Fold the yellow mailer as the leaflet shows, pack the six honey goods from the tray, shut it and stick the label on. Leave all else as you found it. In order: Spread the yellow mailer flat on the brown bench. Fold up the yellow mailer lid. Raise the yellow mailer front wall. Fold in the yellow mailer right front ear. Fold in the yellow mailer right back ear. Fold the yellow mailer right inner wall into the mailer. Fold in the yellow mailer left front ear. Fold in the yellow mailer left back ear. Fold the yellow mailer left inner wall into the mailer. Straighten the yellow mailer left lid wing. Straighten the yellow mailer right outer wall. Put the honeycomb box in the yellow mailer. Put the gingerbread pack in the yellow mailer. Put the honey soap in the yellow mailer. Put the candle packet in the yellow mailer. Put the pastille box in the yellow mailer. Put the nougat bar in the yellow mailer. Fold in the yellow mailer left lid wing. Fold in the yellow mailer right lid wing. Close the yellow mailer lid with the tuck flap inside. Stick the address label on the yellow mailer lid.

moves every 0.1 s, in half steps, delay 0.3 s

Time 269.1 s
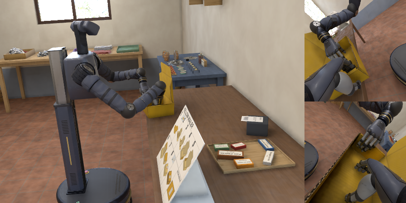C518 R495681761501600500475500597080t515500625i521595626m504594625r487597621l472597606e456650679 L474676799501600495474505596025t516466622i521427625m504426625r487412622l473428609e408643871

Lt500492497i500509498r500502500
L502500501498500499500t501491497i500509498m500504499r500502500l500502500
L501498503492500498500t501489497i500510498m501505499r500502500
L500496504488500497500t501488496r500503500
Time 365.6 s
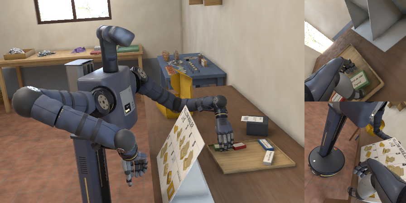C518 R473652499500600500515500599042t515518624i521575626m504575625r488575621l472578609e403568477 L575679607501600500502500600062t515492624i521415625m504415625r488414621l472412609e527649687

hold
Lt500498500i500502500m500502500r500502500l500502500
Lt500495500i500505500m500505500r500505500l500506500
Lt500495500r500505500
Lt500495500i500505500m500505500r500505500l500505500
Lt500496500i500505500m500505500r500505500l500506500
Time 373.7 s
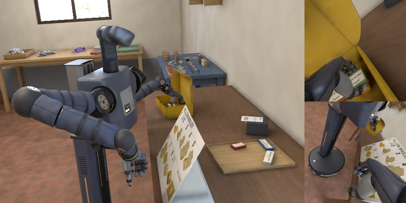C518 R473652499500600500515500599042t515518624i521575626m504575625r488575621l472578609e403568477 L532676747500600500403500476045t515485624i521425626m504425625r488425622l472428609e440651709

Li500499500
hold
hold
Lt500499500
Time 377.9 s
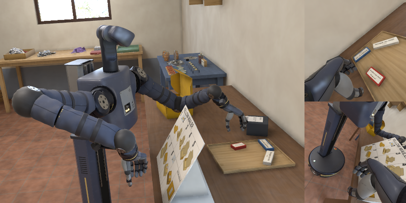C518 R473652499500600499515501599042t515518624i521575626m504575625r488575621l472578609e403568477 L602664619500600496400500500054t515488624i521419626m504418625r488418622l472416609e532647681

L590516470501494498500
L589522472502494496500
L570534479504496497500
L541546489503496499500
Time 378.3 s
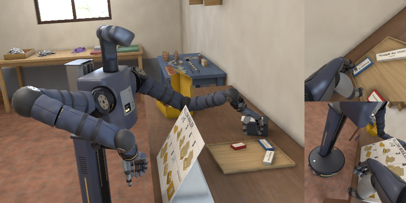C518 R473652499500600499515501599042t515518624i521575626m504575625r488575621l472578609e403568477 L621667612499600498400499497054t515488624i521419626m504418625r488418622l472416609e540642665

L517550497
L505542503
L500532504
L499520502
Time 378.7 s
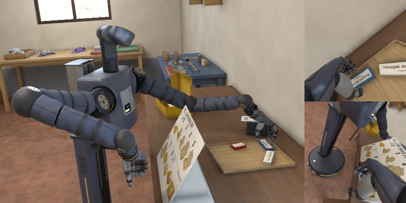C518 R473652499500600500515500599042t515518624i521575626m504575625r488575621l472578609e403568477 L631675608499600500400499494054t515488624i521419626m504418625r488418622l472416609e543639655

hold
L499508502500500500500
hold
hold
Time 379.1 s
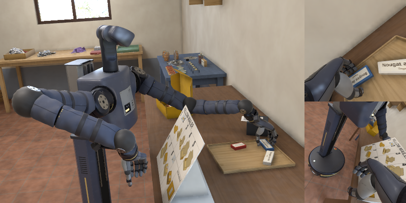C518 R473652499500600500515500599042t515518624i521575626m504575625r488575621l472578609e403568477 L631679608500600500400500494053t515488624i521419626m504419625r488418622l472416609e542640655

Lt500499500i500501500m499500501r500501500l500501500
L499506502t500495500i500505500m500504501r500505500l500505500
L499508502
Lt500495500i500505500m500505500r500505500l500505500
L502504501t500496500i500505500m500505500r500505500l500505500
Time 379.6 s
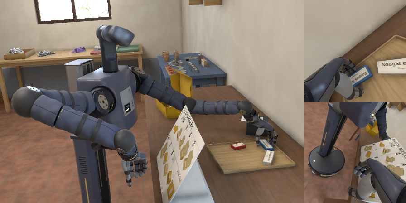C518 R473652499500600500515500599042t515518624i521575626m504575625r488575621l472578609e403568477 L631680609501600500400501494051t515486624i521420626m504422625r488419622l472418609e542641656

Lt500496500i500506500m500505500r500505500l500505500
Li500506500m500505500r500506500l500505500
Lt500495500i500506500m500505500r500506500l501505500
Lt500499500i500506500m500501500r500506500l501505500
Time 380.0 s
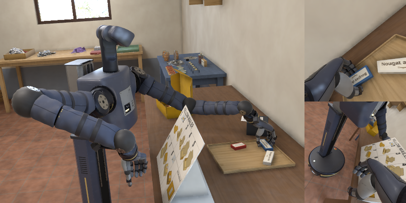C518 R473652499500600500515500599042t515518624i521575626m504575625r488575621l472578609e403568477 L631680609500600500400500494040t515483625i521426626m504428625r488426622l472425609e542641655

Li500506500r500506500l500505500
Lt500493499i500503499m500502499r500502499l500505500
Lt501484497i500506498m500504499r500502499
Lt501476495i500509497m500506498r500503499
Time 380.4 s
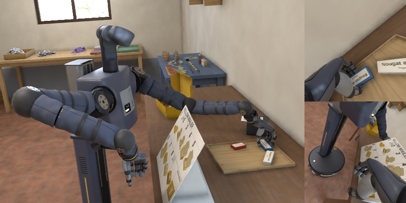C518 R473652499500600500515500599042t515518624i521575626m504575625r488575621l472578609e403568477 L631680609500600500400500494038t515483625i521431626m504430626r488432622l473431609e542641655

L499500502i500510497r500503499
L499490502t501478495i500512497m500507498l500501500
L499476502t500478495
L495454502e508486515
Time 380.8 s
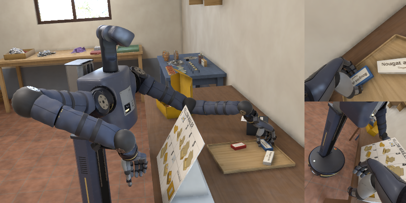C518 R473652499500600500515500599042t515518624i521575626m504575625r488575621l472578609e403568477 L631680609500600500400500494035t516481624i521431625m504431625r487432622l473434609e542641655

L484444506498502499500
L455450514496504500500
L426462524496506500500
L412474531497506501500
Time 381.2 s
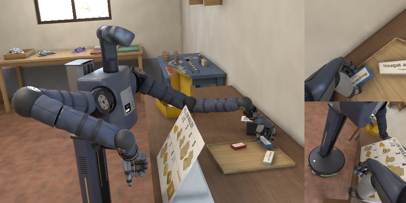C518 R473652499500600500515500599042t515518624i521575626m504575625r488575621l472578609e403568477 L630672609501600500400501494035t516481624i521431625m504431625r487432622l472435609e543639659

L408480533497504501500
L408486533496504503500
L407488535496504503500e459516571
L412488544495504502500
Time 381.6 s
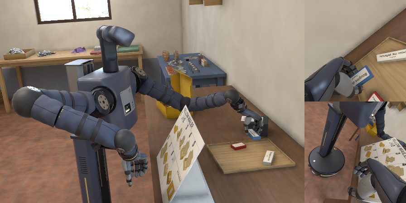C518 R473652499500600500515500599042t515518624i521575626m504575625r488575621l472578609e403568477 L612666615501600497400501498035t516481625i521431625m504431625r487432622l472435609e536645673

L417486556495504502500
L427488567495504502500
L440490578495502502500
L450490585495502502500
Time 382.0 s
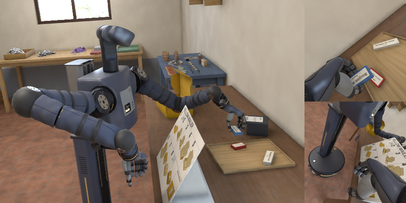C518 R473652499500600500515500599042t515518624i521575626m504575625r488575621l472578609e403568477 L591662626501600493400501501034t516481625i521431625m504431625r487432622l472435609e526648689

L457490588495502502500
L461492590495500502500
L460492592495500502500t499478495
L460492587495502502500e413458569
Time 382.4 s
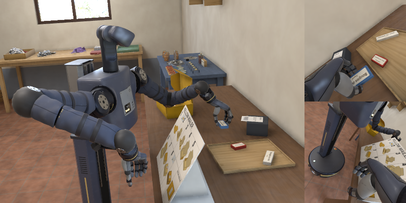C518 R473652499500600500515500599042t515518624i521575626m504575625r488575621l472578609e403568477 L582660642501599489400501503034t516481625i521431625m504431625r487432622l472435609e513643709

L461492585496502500500e408498538
L458494586496502500500e402526515
L452496586e401534503
L442496583499498502500
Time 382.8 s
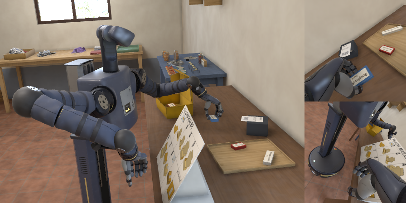C518 R473652499500600500515500599042t515518624i521575626m504575625r488575621l472578609e403568477 L573659661500599485400501503034t515481624i521431625m504431625r487432622l472435609e494637723

L433496579499496502500
L428496572502494501500
L424498565504492502500
L423500563504492502500
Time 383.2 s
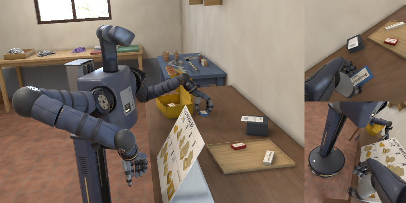C518 R473652499500600500515500599042t515518624i521575626m504575625r488575621l472578609e403568477 L561657678500599483400501503034t515481624i521431625m504431625r487432622l472435609e472644722

L425500564504492502500
L428500570504492502500
L435498575504490502500
L446498583505490503500
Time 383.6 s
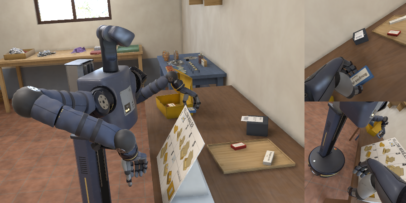C518 R473652499500600500515500599042t515518624i521575626m504575625r488575621l472578609e403568477 L543657694502599485400501496034t515481624i521431625m504431625r487432622l472435609e452649716

L457500588507490503500
L465500590508488502500
L472500591508488502500
L477500593508490502500
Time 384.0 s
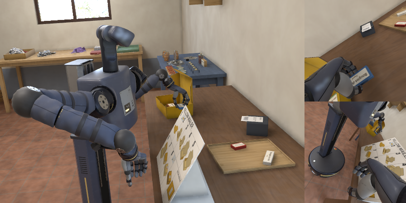C518 R473652499500600500515500599042t515518624i521575626m504575625r488575621l472578609e403568477 L533656710502599489401501490034t515481624i521431625m504431625r487432622l472435609e440648710

L481500595508492502500
L482500596505494503500
L484500597504496502500
L486502598504496500500
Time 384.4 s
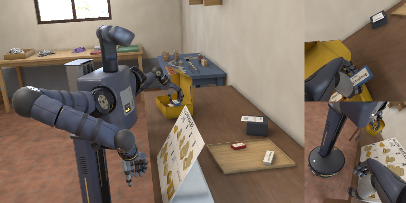C518 R473652499500600500515500599042t515518624i521575626m504575625r488575621l472578609e403568477 L527656733501600495402500482034t515481624i521431625m504431625r487432622l472435609e437646711

L487504596504496500500
L489504597504496500500
L493508597506494501500
L503526581
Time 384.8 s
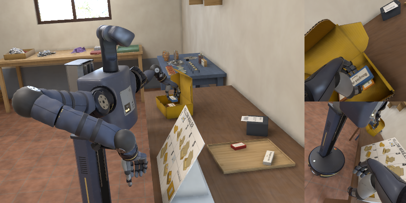C518 R473652499500600500515500599042t515518624i521575626m504575625r488575621l472578609e403568477 L524657752501600497402500480034t515481624i521431625m504431625r487432622l472435609e439643715

L512548562504496502500
L513560537
L508562515
L504552502
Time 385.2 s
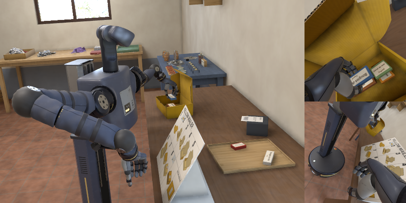C518 R473652499500600500515500599042t515518624i521575626m504575625r488575621l472578609e403568477 L525662769500600499403500477034t515481624i521431625m504431625r487432622l472435609e444641719

L501540498
L501526498
L503516499
hold
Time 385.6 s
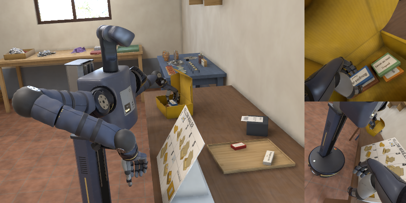C518 R473652499500600500515500599042t515518624i521575626m504575625r488575621l472578609e403568477 L526674771500600500403500476034t515481624i521431625m504431625r487432622l472435609e445644717

L500502500
hold
hold
Lt500488498i499506499m500504499r501502500
Lt500499500i500501500m500501500r500501500
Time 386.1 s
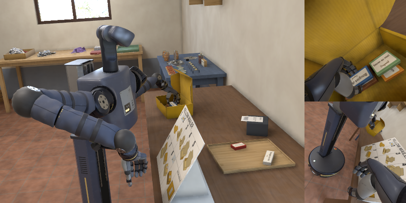C518 R473652499500600500515500599042t515518624i521575626m504575625r488575621l472578609e403568477 L526675771500600500403500476036t515482625i521431626m504431625r488431622l472435609e446645716

Lt500501500i500499500m500499500r500499500l500498500
Lt500502500i500497500m500497500r500497500l500497500
Lt500503500i500496500m500496500r500496500l500495500
Lt500506500i500491500m500491500r500490500l500490500
Lt500508500i500488500m500486500r500488500l500486500
Lt500504500i500491500m500485500l501488500
Li500496500m500494500
Lt500499500m500501500l500496500
